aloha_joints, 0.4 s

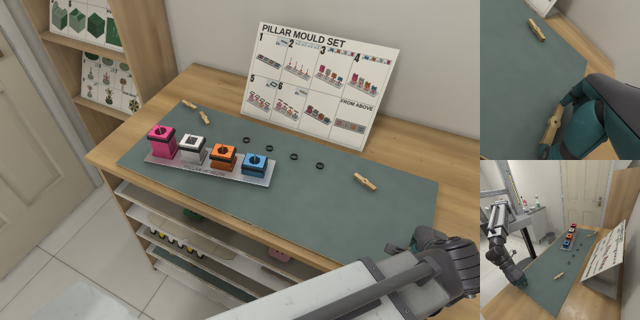R joints 21 76 59 29 -49 -51, 638 -144 28, 0 0 -100, 96 28 0, 37, tips 15 6 122, 15 83 123, 7 33 78, -8 29 70, -16 30 61. Torso joints 708. Base. Camera 158 -107 710, 46 49 -74, 70 -71 -3
[0.372, 1.327, 0.059, 0.504, -0.859, -0.897, 0.40, 0.015, 0.006, 0.122, 0.015, 0.083, 0.123, 0.007, 0.033, 0.078, -0.008, 0.029, 0.070, -0.016, 0.030, 0.061, 0.708, 0.000, 0.000, 0.000]

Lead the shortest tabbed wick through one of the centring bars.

[0.372, 1.371, 0.053, 0.488, -0.896, -0.871, 0.24, 0.016, 0.018, 0.121, 0.016, 0.069, 0.123, 0.007, 0.032, 0.072, -0.008, 0.028, 0.065, -0.016, 0.031, 0.058, 0.708, 0.000, 0.000, 0.000]
